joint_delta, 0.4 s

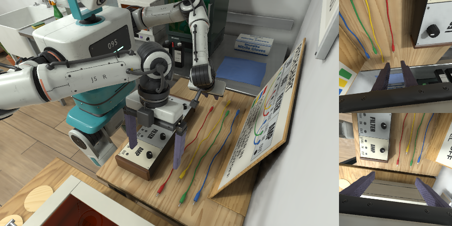R joints 123 40 -111 95 108 -97 -40, 470 -254 198, 0 -17 -98, 100 0 0, 128. L joints 107 5 -120 78 99 -103 -21, 484 172 92, -2 63 -78, -100 -6 -2, 34. Torso joints 355. Base. Camera 683 -510 657, -38 62 -69, 87 49 -4

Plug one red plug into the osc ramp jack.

L493491494495483504470500
